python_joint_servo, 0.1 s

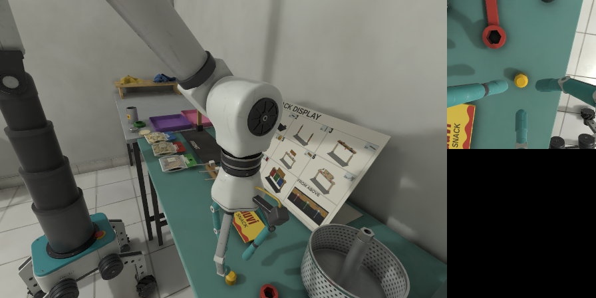R joints 48 96 -96 89 96 -42 -153, 233 -735 75, 0 0 -100, -80 59 0, 39, tips 0 -26 199, 23 13 199, -22 13 200. Torso joints 496. Base. Camera 29 -911 441, 62 65 -45, 74 -67 4
arm.servo_j([0.838, 1.682, -1.674, 1.560, 1.680, -0.739, -2.675])
arm.gripper.move(0.039)
arm.move_thumb(0.000, -0.026, 0.199)
arm.move_index(0.023, 0.013, 0.199)
arm.move_middle(-0.022, 0.013, 0.200)
torso.move(0.496)
base.move(0.000, 0.000, 0.000)

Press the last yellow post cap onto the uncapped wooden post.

arm.servo_j([0.839, 1.681, -1.673, 1.559, 1.682, -0.740, -2.677])
arm.move_thumb(0.000, -0.025, 0.199)
arm.move_index(0.022, 0.013, 0.199)
